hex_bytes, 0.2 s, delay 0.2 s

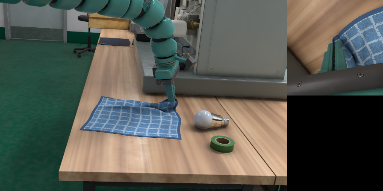R 118 371 1040, 23 96 15, -31 22 -93, 2. Camera 421, 2 34 94, 100 -7 0

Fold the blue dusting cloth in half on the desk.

82A9257C57A178E579FEA
